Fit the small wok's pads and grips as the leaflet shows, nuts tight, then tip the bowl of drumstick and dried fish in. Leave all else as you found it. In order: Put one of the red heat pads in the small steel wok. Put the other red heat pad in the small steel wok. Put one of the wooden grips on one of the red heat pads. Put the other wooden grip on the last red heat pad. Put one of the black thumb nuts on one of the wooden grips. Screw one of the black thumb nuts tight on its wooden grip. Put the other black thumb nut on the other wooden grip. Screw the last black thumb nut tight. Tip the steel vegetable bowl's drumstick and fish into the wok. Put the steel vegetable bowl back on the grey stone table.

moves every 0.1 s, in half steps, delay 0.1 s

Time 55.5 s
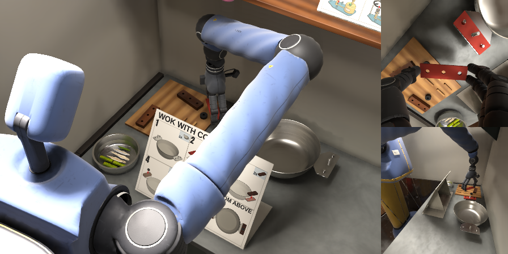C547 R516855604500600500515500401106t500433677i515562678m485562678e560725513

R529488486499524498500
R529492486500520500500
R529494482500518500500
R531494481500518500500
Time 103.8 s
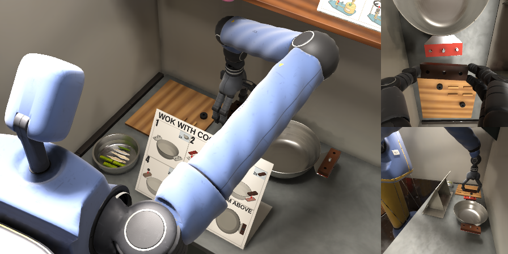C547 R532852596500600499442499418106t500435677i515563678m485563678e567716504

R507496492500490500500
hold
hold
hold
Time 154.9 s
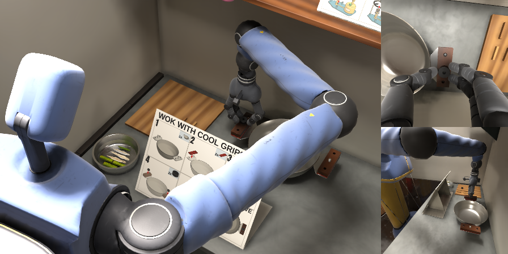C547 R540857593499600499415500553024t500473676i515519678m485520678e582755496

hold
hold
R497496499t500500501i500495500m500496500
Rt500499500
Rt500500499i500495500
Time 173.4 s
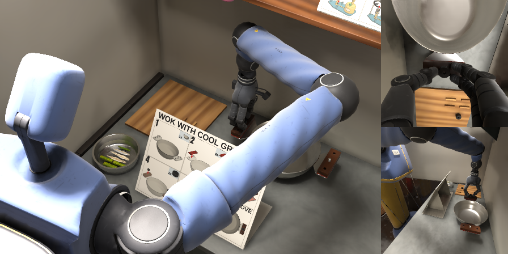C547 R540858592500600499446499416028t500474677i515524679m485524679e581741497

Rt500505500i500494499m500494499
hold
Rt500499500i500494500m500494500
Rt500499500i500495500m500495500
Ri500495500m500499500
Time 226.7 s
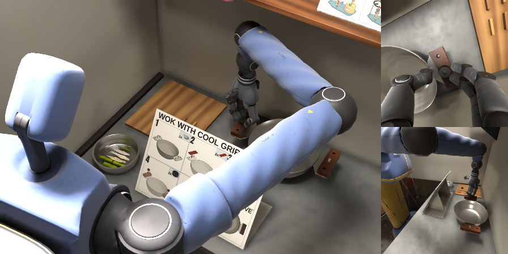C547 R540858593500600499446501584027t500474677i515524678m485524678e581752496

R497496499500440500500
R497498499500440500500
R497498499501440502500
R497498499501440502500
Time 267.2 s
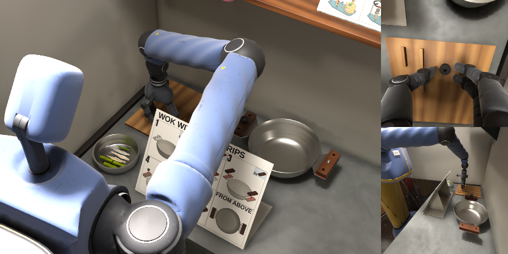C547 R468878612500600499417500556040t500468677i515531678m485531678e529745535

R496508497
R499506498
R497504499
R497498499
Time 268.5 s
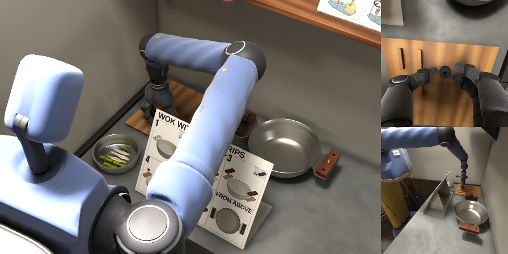C547 R467880612500600500417499556034t500471677i515528678m485527678e529747535

Rt500506500i500495500m500494500
Rt500506500i500495500m500494500
Rt500506500i500495500m500494500
Rt500503500i500495500m500498500
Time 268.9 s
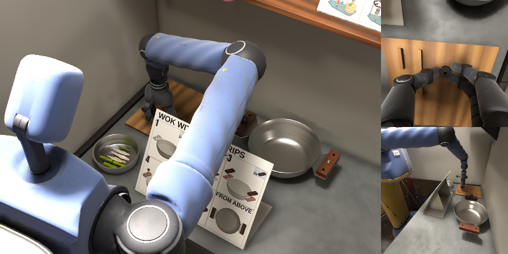C547 R467880612500600500417499556023t500477677i515523678m485521678e529747535

Rt500500499i500495500m500500499
Ri500495500
Rt500504499i500499499m500496499
Rt500508498i500498499m500494499
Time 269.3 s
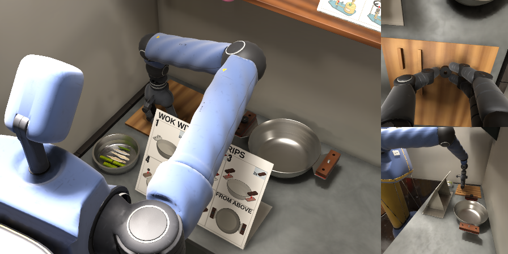C547 R467880612499600500417499556020t500477677i515519679m485521678e529747535

hold
Rt500506498i500497499
hold
hold
hold
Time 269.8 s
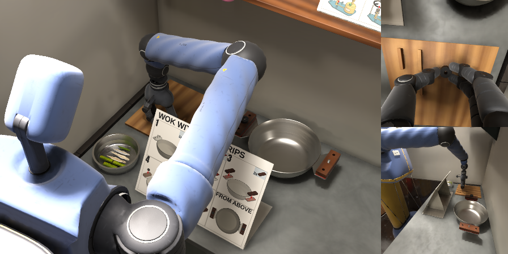C547 R467880612499600500417499556018t500479677i515519678m485520679e530747535

hold
Rt500506498i500496498
hold
Rm500494498
Ri500496499
hold
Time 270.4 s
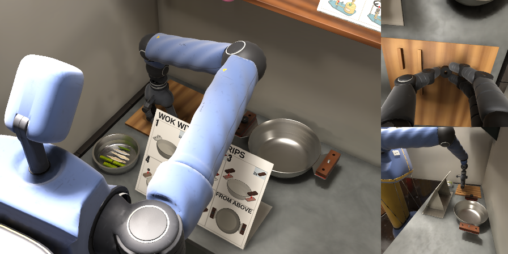C547 R467880612499600500417499556018t500479677i515519678m485520678e530747535

hold
R498490501t500507498
R499480503
R505468502
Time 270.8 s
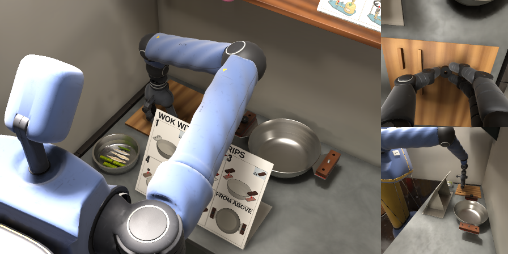C547 R467879612499600500417499556018t500479677i515519678m485520678e530746535

R512462498499500498500
R520462496
R528466493
R535470492498500501500
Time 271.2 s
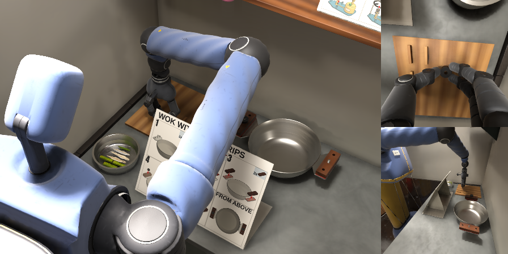C547 R471871612500600500417500556018t500480677i515519678m485520678e534741533

R538474490
R542478488e525486486
R543478487e529480482
R543476487
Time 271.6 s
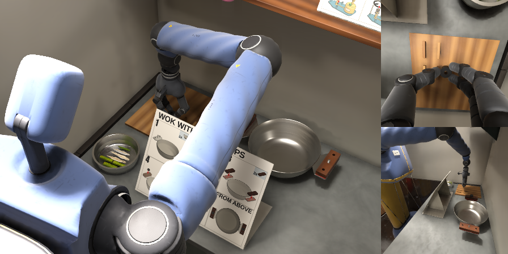C547 R481866610500600500417500556018t500480677i515519678m485520678e541736528

R545476487
R545476487
R544478489
R544480489
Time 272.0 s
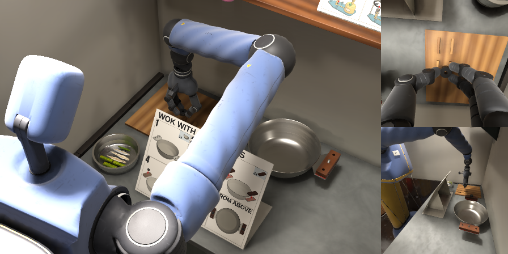C547 R490862607499600500417500556018t500480677i515519678m485520678e547733525

R545480487
R545480487e527484478
R545480487
R546478488
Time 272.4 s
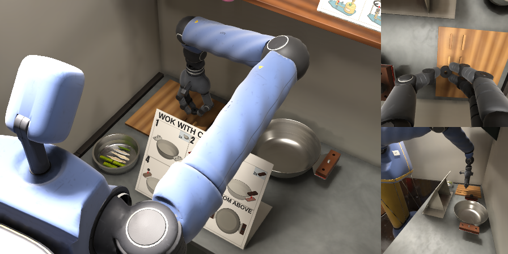C547 R502857604499600500417500556018t500480677i515519678m485520678e555729518

R546478488
R546480488
R545482487
R544482485
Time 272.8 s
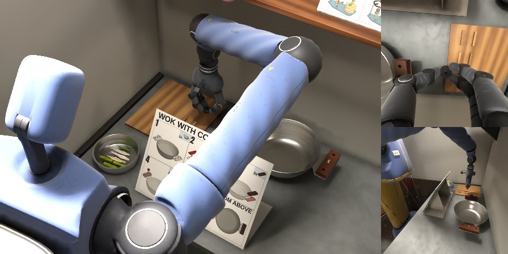C547 R511854602499600500417500556018t500480677i515519678m485520678e560727514

R543484483e522490478
R542488481
R541492480
R545494478
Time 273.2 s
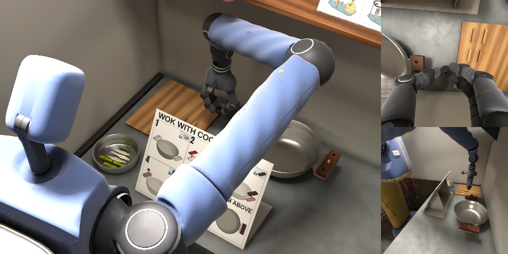C547 R521851599499600500417500556018t500480677i515519678m485520678e566724508

R545494478
R544496476
R544498476e523498476
R545496478e524496473
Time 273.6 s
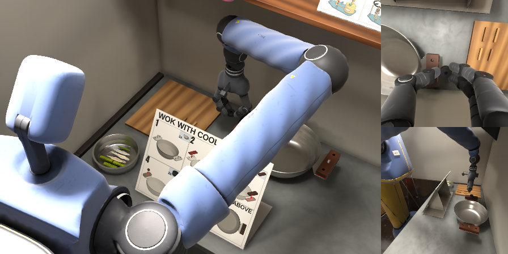C547 R533851593499600500417500556018t500480677i515519678m485520678e574723499

R545494478e521500477
R546496477e524502473
R544496476e524502473
R544496476e522502474
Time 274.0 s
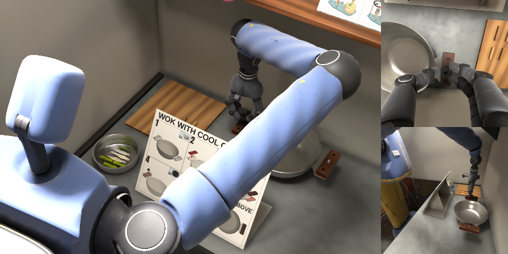C547 R542850589499600500417500556018t500480677i515519678m485520678e578723494

R542496477
R544498476
R545496478
R546496477
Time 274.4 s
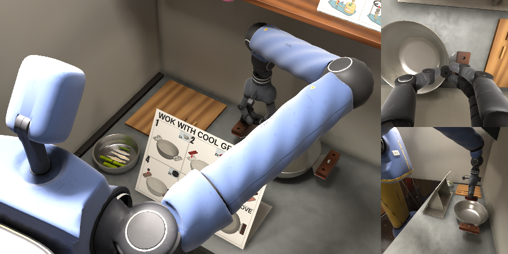C547 R552850584499600500417500556018t500480677i515519678m485520678e584722488

R546498477
R546498475e518500474
R543496474
R541496475
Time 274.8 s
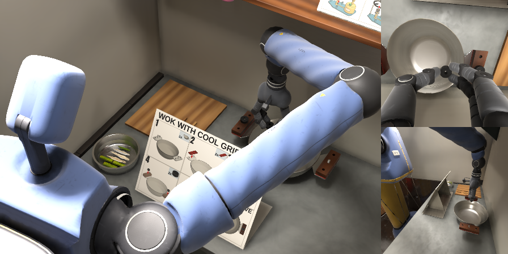C547 R564850578499600500417500556018t500480677i515519678m485520678e589722479

R543500474
R543500474
R542498472
R542498472e513500474
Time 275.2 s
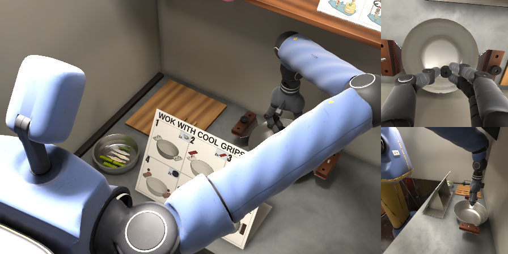C547 R573851573499600500417500556018t500480677i515519678m485520678e593723474

R542498472
R541498475
R543496474
R542498472
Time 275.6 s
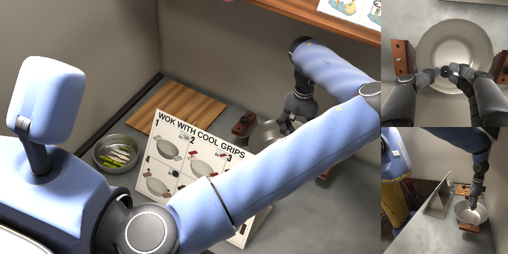C547 R584851566499600500417500556018t500480677i515519678m485520678e597723465

R542498472
R541498471e512500475
R541498471
R542498472e515516473
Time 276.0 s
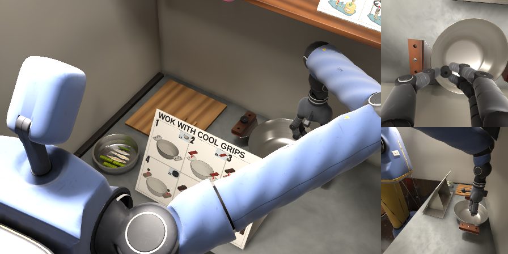C547 R593851561499600500417500556018t500480677i515519678m485520678e599722460

R544498471e519530471
R545498473e517528472
R543498474e512520477
R536498478e509514484
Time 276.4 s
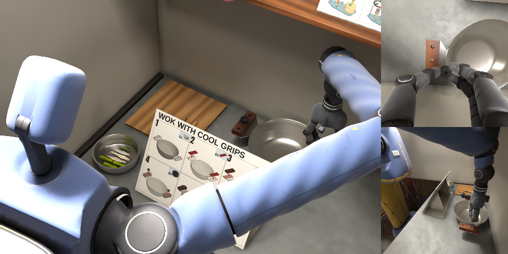C547 R604852554499600500417500556018t500480677i515519678m485520678e604727451

R527496483e506508490
R515496490e503506496
R504498495e499502503
Rt500506498i500495498e498502505
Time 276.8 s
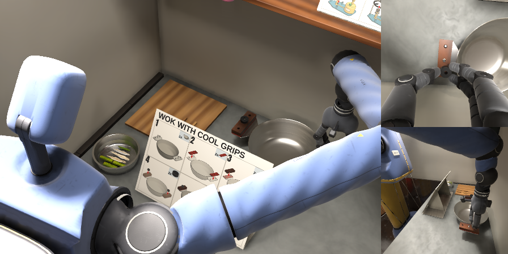C547 R610852551499600500417500556018t500480677i515519678m485520678e605727449

hold
hold
hold
hold
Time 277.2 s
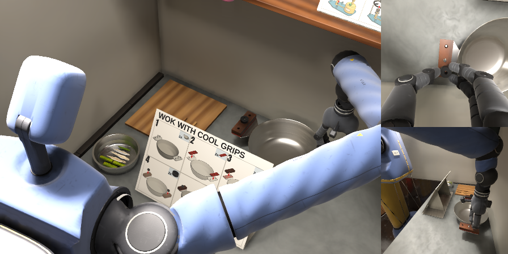C547 R610852551500600500417500556017t500480677i515519678m485520678e605727449

R495498496
R493498492
R494498489
R493498488
R491500487
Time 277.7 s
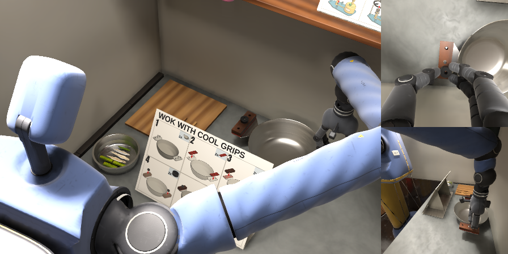C547 R609852550500600500417500556017t500480677i515519678m485520678e605727448

R491500489
R491500489
R491502489
R495502491
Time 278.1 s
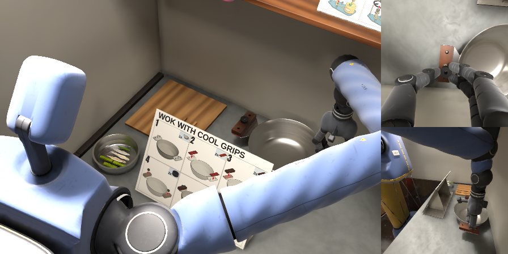C547 R608853547500600500417500556017t500480677i515519678m485520678e606727446

R497502495
hold
hold
hold
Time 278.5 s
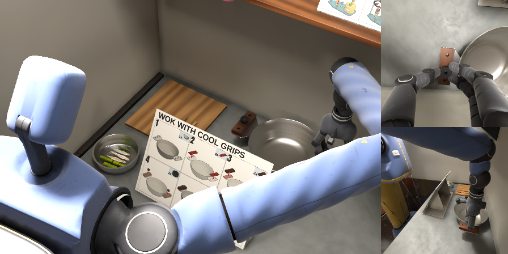C547 R608854546500600500417500556017t500480677i515519678m485520678e606728445

R497496499502500499500
hold
hold
hold
R498498501
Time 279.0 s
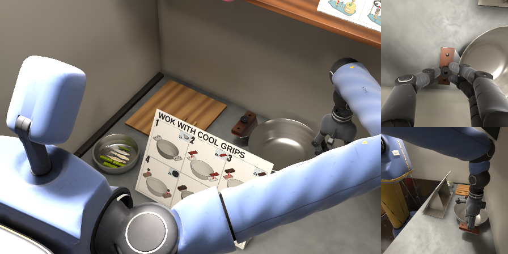C547 R608854546500600500417500556017t500480677i515519678m485520678e606728444

hold
R497498499
R497498499
R497500499
hold
